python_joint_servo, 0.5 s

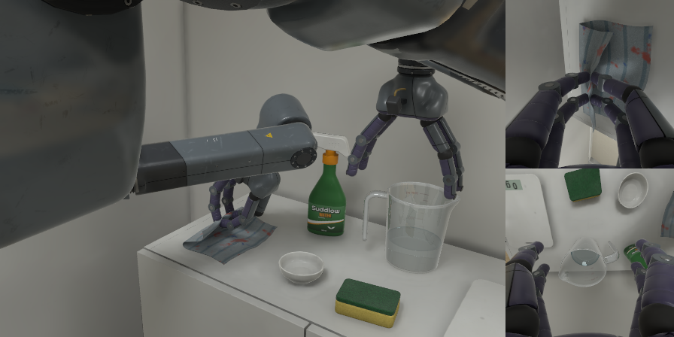R joints 65 30 -68 87 68 -97 -39, 704 -116 996, 0 0 -100, 0 100 0, 151, tips 22 -87 176, 22 87 176, -22 87 176, -22 -87 176. L joints 26 12 -41 81 0 -112 122, 625 221 851, -1 51 -86, 1 -86 -51, 0, tips 23 8 176, 22 -8 178, -22 -8 178, -22 10 176. Torso joints 741. Camera -94 -369 1290, 76 56 -34, 59 -81 1
right.servo_j([1.126, 0.524, -1.189, 1.516, 1.179, -1.688, -0.676])
right.gripper.move(0.151)
right.move_thumb(0.022, -0.087, 0.176)
right.move_index(0.022, 0.087, 0.176)
right.move_middle(-0.022, 0.087, 0.176)
right.move_ring(-0.022, -0.087, 0.176)
left.servo_j([0.459, 0.205, -0.722, 1.413, 0.000, -1.955, 2.137])
left.gripper.move(0.000)
left.move_thumb(0.023, 0.008, 0.176)
left.move_index(0.022, -0.008, 0.178)
left.move_middle(-0.022, -0.008, 0.178)
left.move_ring(-0.022, 0.010, 0.176)
torso.move(0.741)

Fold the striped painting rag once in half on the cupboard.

right.servo_j([1.126, 0.524, -1.188, 1.517, 1.179, -1.689, -0.676])
left.servo_j([0.463, 0.135, -0.729, 1.372, 0.042, -1.906, 2.177])
left.move_thumb(0.022, -0.024, 0.157)
left.move_index(0.022, 0.040, 0.144)
left.move_middle(-0.022, 0.038, 0.145)
left.move_ring(-0.022, -0.034, 0.146)
